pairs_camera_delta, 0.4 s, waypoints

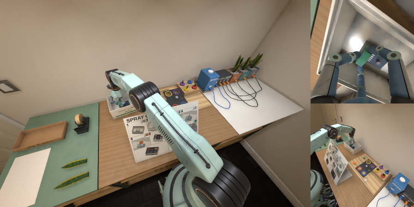R -290 -3 835, -11 68 73, 90 -24 36, 32, tips 0 -13 143, 27 11 146, -27 11 146. Base. Head -18 50. Camera 709, 0 -64 -77

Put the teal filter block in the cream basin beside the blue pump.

position x=+1 y=+9 z=+16 rotation rx=+0.0 ry=+0.1 rz=+0.1 grip=-15 thumb thumb_x=+0 thumb_y=+5 thumb_z=-2 index index_x=-21 index_y=-4 index_z=-8 middle middle_x=+21 middle_y=-4 middle_z=-7 | base forward=+0 left=+0 turn_left=+0.0 | head pan=+0.1 tilt=-0.1
